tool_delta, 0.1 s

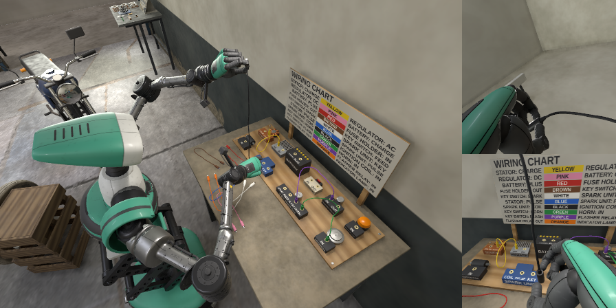R 16 785 694, -7 74 67, 94 -17 29, 11, tips 17 29 106, 18 65 107, 6 43 74, -10 41 66, -21 39 60. L 34 361 740, 100 0 3, -2 76 65, 0, tips 18 -36 105, 19 -57 107, 6 -45 63, -10 -43 56, -22 -42 51. Base. Camera 984, -6 72 69, 100 8 0

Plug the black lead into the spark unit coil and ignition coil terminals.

R500503501499501499501t500500500i500500500m500500501l500500500 L500500500t502485492i504516488m500501500r500500500l500500500 B500500500
